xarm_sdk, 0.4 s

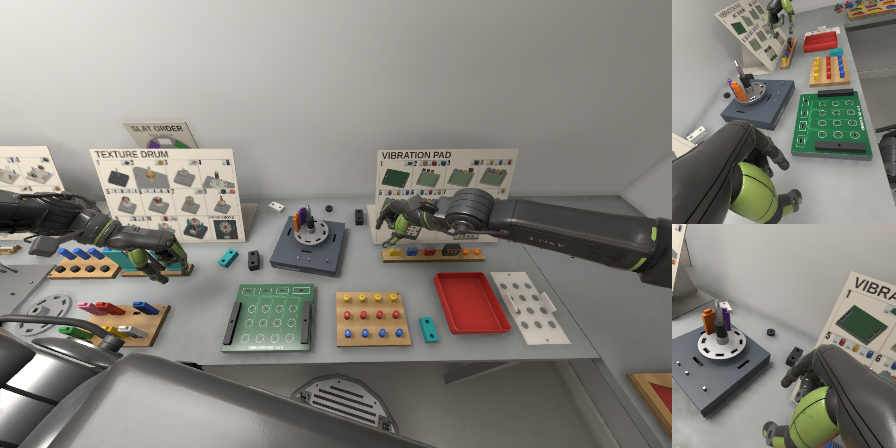R 479 -6 164, -17 38 -91, 91 42 0, 28, tips 15 17 124, 15 77 125, 6 43 74, -10 40 66, -21 39 59. L 252 448 149, -27 -26 -93, -69 72 0, 14, tips 15 -26 124, 15 -67 126, 6 -43 74, -10 -40 66, -22 -39 59. Base. Camera 98 22 615, 64 16 -75, 25 -97 0
right.set_servo_cartesian([479.3, -6.2, 164.4, 179.9, -24.8, 114.9])
right.set_gripper_position(247)
right.move_thumb(15.3, 17.0, 124.1)
right.move_index(14.8, 76.6, 125.5)
right.move_middle(6.0, 43.3, 74.0)
right.move_ring(-10.0, 40.0, 65.9)
right.move_little(-20.9, 38.7, 59.4)
left.set_servo_cartesian([252.4, 447.7, 148.9, -180.0, -21.9, -136.3])
left.set_gripper_position(124)
left.move_thumb(15.2, -26.1, 124.1)
left.move_index(14.9, -66.9, 125.7)
left.move_middle(6.5, -43.3, 74.2)
left.move_ring(-9.9, -39.9, 65.7)
left.move_little(-21.7, -39.4, 59.4)
base.move(0.0, 0.0, 0.0)

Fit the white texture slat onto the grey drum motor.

right.set_servo_cartesian([479.6, -6.3, 164.0, 179.8, -24.8, 114.9])
right.move_thumb(15.2, 17.1, 124.1)
right.move_index(15.0, 76.3, 124.7)
right.move_middle(5.9, 43.4, 73.8)
right.move_ring(-10.1, 40.0, 66.1)
right.move_little(-20.7, 38.8, 59.4)
left.set_servo_cartesian([237.1, 458.3, 145.4, -179.9, -22.0, -153.3])
left.set_gripper_position(121)
left.move_thumb(14.5, -25.9, 124.9)
left.move_index(14.7, -67.2, 125.7)
left.move_middle(5.7, -43.3, 74.0)
left.move_ring(-10.0, -40.2, 65.6)
left.move_little(-21.5, -39.4, 59.4)
